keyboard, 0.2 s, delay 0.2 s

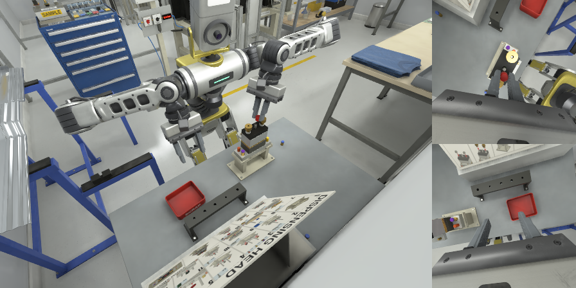R -98 492 421, 19 94 -28, -83 1 -56, 60. L 126 463 560, -17 97 -20, -76 0 65, 17. Base. Camera 714, -3 73 68, 100 5 0

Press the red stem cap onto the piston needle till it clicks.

L> a3 f3 s3 x17
